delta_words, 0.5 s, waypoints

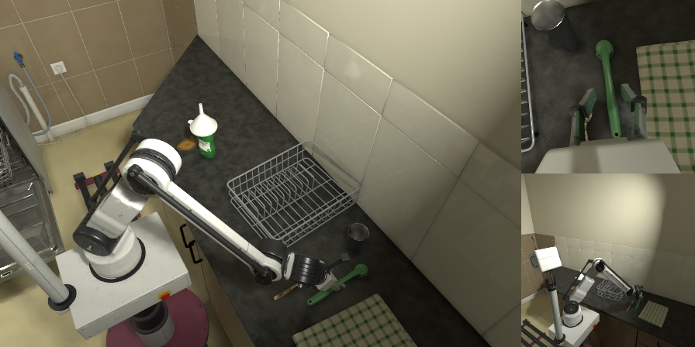R 236 1179 581, 49 82 29, 51 0 -86, 50. Camera 1255, 0 75 66, 100 1 0

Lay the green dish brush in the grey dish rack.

R right 13 down 49 away 5
